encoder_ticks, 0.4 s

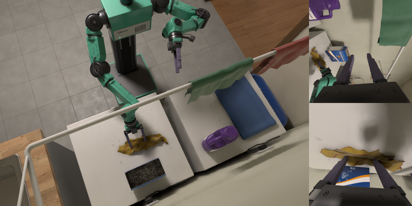R joints 52 18 -50 54 26 -50 33, 714 -206 872, 65 0 -76, 0 100 0, 80. L joints 72 55 -57 136 22 -63 -23, 537 78 1294, 94 -33 -8, 9 1 100, 40. Torso joints 777. Camera 948 -281 2245, -29 18 -94, 40 92 6
2636,2255,1475,2668,2343,1475,2419,80,2870,2676,1394,3594,2295,1331,1791,40,777

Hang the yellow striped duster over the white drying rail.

2636,2250,1474,2655,2343,1485,2418,80,2870,2676,1394,3594,2295,1332,1791,40,776
